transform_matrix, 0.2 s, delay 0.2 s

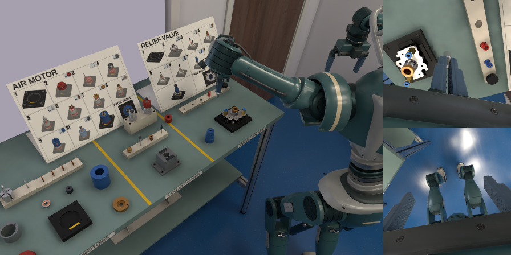R 351 -26 242, 0 0 -100, 0 -100 0, 110. L 414 438 116, 0 0 -100, 100 1 0, 5. Base. Camera -625 709 920, 71 -12 -70, -11 -99 5
right matrix: 1.000 -0.001 -0.001 0.351 -0.001 -1.000 0.001 -0.026 -0.001 -0.001 -1.000 0.242; gripper: 0.110
left matrix: -0.011 1.000 0.001 0.414 1.000 0.011 0.003 0.438 0.003 0.001 -1.000 0.116; gripper: 0.005
base: 0.000 0.000 0.000

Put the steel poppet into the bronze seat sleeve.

right matrix: 1.000 -0.001 0.000 0.351 -0.001 -1.000 0.001 -0.027 0.000 -0.001 -1.000 0.242
left matrix: -0.011 1.000 -0.002 0.384 1.000 0.011 0.001 0.406 0.001 -0.002 -1.000 0.125
